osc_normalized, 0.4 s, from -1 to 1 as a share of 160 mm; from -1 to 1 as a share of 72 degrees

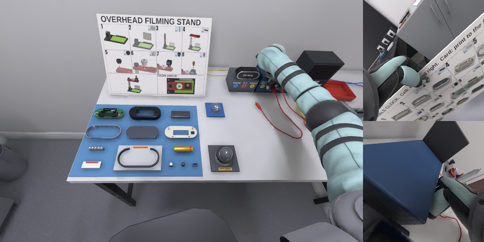R 555 -565 829, 2 -1 -100, -24 -97 1, 0, tips 11 31 89, 16 47 91, 5 38 53. L -129 631 767, 0 -1 -100, 0 -100 1, 0, tips 13 -38 103, 17 -48 105, 4 -48 105. Base. Head -14 46. Camera 150 -20 1321, 55 -17 -82, -24 -97 4

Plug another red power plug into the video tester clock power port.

[-0.024, 0.004, -0.006, 0.000, 0.000, 0.000, 1.00, 0.000, 0.000, 0.000, 0.000, 0.000, 0.000, 0.000, 0.000, 0.000, 0.006, -0.001, 0.002, 0.000, 0.000, 0.000, 1.00, 0.000, 0.000, 0.000, 0.000, 0.000, 0.000, 0.000, 0.000, 0.000, 0.000, 0.000, 0.000, 0.000, 0.000]
